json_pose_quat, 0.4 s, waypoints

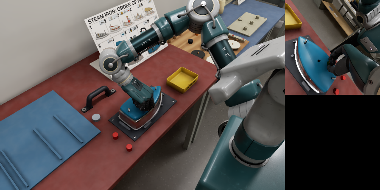R 405 -130 92, 0 0 -100, -97 -25 0, 16, tips 15 29 124, 24 59 125, 7 60 125, -9 40 62, -21 39 56. Base. Camera 113 308 707, 38 -57 -72, -83 -56 0
{"arm": {"position": [0.405, -0.130, 0.092], "rotation": [0.002, 0.791, -0.611, 0.001], "gripper": 0.016, "thumb": [0.015, 0.029, 0.124], "index": [0.024, 0.059, 0.125], "middle": [0.007, 0.060, 0.125], "ring": [-0.009, 0.040, 0.062], "little": [-0.021, 0.039, 0.056]}, "base": [0.000, 0.000, 0.000]}

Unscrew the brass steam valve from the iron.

{"arm": {"rotation": [0.002, 0.812, -0.583, 0.000], "gripper": 0.001, "thumb": [0.016, 0.035, 0.123], "index": [0.023, 0.055, 0.124], "middle": [0.006, 0.056, 0.123], "ring": [-0.010, 0.041, 0.059], "little": [-0.021, 0.039, 0.054]}}
